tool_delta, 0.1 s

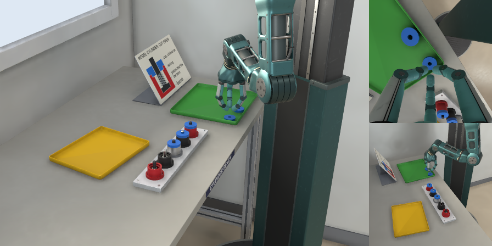R 160 697 1532, 0 100 -1, -1 -1 -100, 11, tips 0 -15 152, 12 7 152, -12 7 152. Base. Camera 1576, 0 45 90, 100 -1 0

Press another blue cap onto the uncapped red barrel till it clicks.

R501498502501500500501t500500500i500500500m500500500 B500500500
